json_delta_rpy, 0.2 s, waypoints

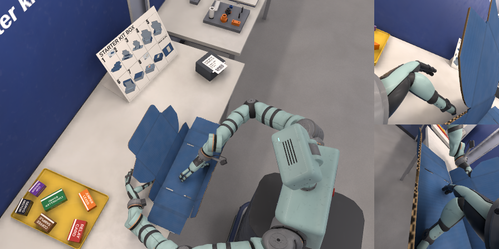R 491 -8 798, 2 1 -100, 58 82 2, 81, tips 13 -31 89, 18 110 90, 3 110 91. L 694 121 856, -12 -97 -22, -99 12 0, 81, tips 13 11 103, 18 -89 104, 3 -90 105. Base. Camera 321 509 2137, 19 -47 -86, -92 -38 0

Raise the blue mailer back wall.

{"right": {"position": {"x": 1.1, "y": -0.8, "z": -7.9}, "rotation": {"roll": -0.6, "pitch": 0.7, "yaw": -0.3}, "thumb": {"thumb_x": 1.3, "thumb_y": 3.1, "thumb_z": 2.5}, "index": {"index_x": 0.1, "index_y": 0.0, "index_z": 0.0}, "middle": {"middle_x": -3.6, "middle_y": -4.0, "middle_z": 3.0}}, "left": {"position": {"x": 6.9, "y": 14.2, "z": -7.6}, "rotation": {"roll": -1.1, "pitch": 0.2, "yaw": 2.5}, "thumb": {"thumb_x": -0.1, "thumb_y": -1.0, "thumb_z": 0.6}, "index": {"index_x": -0.1, "index_y": -0.1, "index_z": 0.4}, "middle": {"middle_x": 0.1, "middle_y": 0.4, "middle_z": -0.2}}}
